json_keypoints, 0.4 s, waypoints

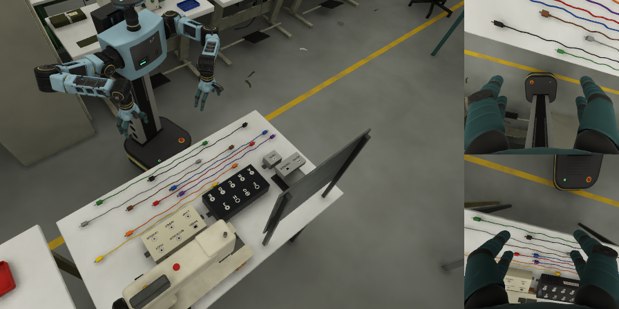R 389 -360 274, 0 0 -100, 0 100 0, 96, tips 19 -55 131, 19 56 131, -19 56 131, -19 -56 131. L 524 -7 259, 0 0 -100, 0 -100 0, 112, tips 19 66 131, 19 -66 131, -19 -66 131, -19 66 131. Base. Camera 1191 -791 1306, -30 47 -83, 80 60 6
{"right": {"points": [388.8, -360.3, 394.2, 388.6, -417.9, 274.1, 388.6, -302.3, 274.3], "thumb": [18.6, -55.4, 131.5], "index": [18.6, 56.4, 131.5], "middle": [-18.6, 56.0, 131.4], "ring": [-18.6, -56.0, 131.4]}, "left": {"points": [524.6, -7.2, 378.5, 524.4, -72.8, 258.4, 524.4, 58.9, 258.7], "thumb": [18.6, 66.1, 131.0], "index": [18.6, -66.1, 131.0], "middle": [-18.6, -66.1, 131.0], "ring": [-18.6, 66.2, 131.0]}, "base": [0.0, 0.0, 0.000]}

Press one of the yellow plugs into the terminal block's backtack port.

{"right": {"points": [389.0, -360.2, 394.0, 388.8, -401.8, 273.9, 388.8, -318.2, 274.1], "thumb": [18.6, -37.1, 121.4], "index": [18.6, 39.9, 124.5], "middle": [-18.6, 39.0, 122.8], "ring": [-18.6, -39.0, 122.8]}}
